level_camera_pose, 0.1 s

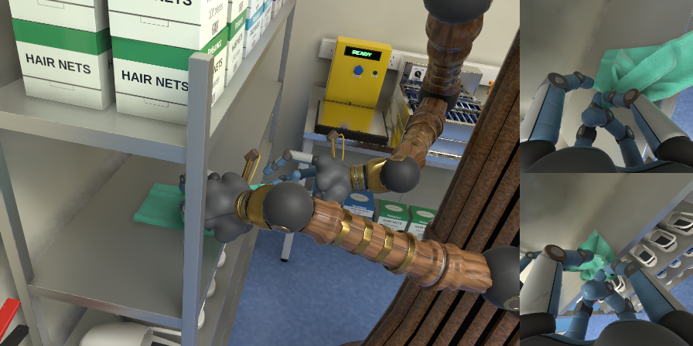R 103 547 803, -88 40 24, 39 92 -11, 0, tips 0 -45 179, 9 0 177, 0 -26 113, -10 0 179. L -77 541 688, -60 53 60, 71 0 71, 0, tips 0 5 176, 44 0 179, 9 -11 184, 26 0 114. Camera 1571, 6 54 84, 99 -12 0
R526637451412540524539592489000t500500500i500500500m500500500r500500500 L481635422440553560571500571000t500500500i500500500m500500500r500500500

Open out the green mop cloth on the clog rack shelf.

R526636452411539526537592489000i495500497m500500501r505500497 L486634413435554554564500577000t500498499m498507497
